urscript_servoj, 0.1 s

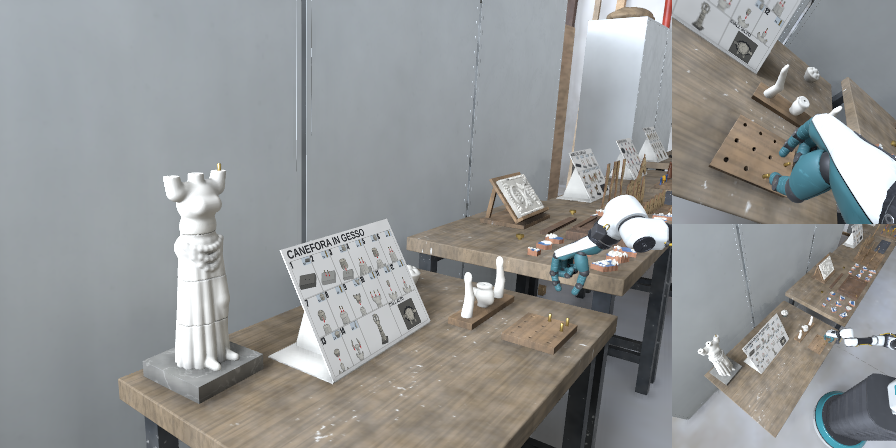R joints -15 51 118 20 -68 53, 396 -436 145, 0 0 -100, 90 -44 0, 13, tips 15 27 124, 15 66 126, 7 44 74, -10 40 66, -22 39 59. Torso joints 358. Base. Camera 524 933 585, 31 -92 -22, -95 -32 1
servoj([-0.2544, 0.8940, 2.0612, 0.3439, -1.1889, 0.9265])
rq_move(221)
set_thumb([0.015, 0.027, 0.124])
set_index([0.015, 0.066, 0.126])
set_middle([0.007, 0.044, 0.074])
set_ring([-0.010, 0.040, 0.066])
set_little([-0.022, 0.039, 0.059])
set_torso([0.358])
set_base([0.000, 0.000, 0.0000])

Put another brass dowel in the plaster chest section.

servoj([-0.2637, 0.9037, 2.0664, 0.3437, -1.1847, 0.9375])
set_ring([-0.010, 0.040, 0.065])
set_little([-0.022, 0.039, 0.058])
set_base([0.000, 0.000, 0.0005])
